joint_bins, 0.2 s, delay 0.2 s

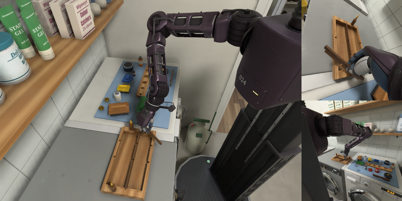R joints 80 48 -126 116 26 -43 77, 408 -136 930, -13 -5 -99, 90 42 -14, 1, tips 13 32 104, 19 45 105, 5 45 105, -9 36 47, -18 35 43. Torso joints 822. Base. Camera 520 323 1603, -18 -67 -72, -96 27 -1

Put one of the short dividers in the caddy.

134 108 126 100 180 147 67 0 128 128 128 128 128 128 128 128 128 128 128 128 128 128 128 128 128 128 128
